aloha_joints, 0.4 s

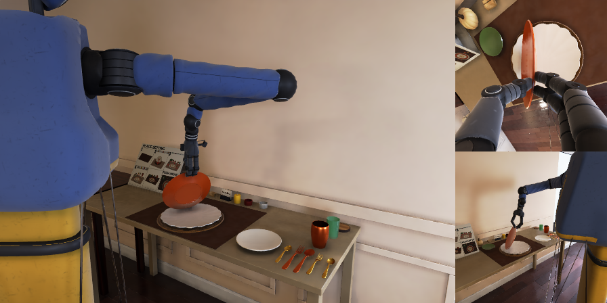R joints 77 77 -92 132 -68 -19 -64, 550 -401 250, 22 10 -97, -88 -40 -24, 0, tips 0 -6 175, 15 14 176, -15 14 176. Torso joints 866. Base. Camera -981 -546 676, 98 -3 -21, -3 -100 0
[1.343, 1.349, -1.607, 2.306, -1.190, -0.333, -1.116, 0.00, 0.000, -0.006, 0.175, 0.015, 0.014, 0.176, -0.015, 0.014, 0.176, 0.866, 0.000, 0.000, 0.000]

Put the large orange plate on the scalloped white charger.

[1.113, 1.583, -1.719, 2.356, -0.616, -0.475, -1.533, 0.00, 0.000, 0.020, 0.158, 0.015, -0.002, 0.170, -0.015, -0.003, 0.170, 0.866, 0.000, 0.000, 0.001]
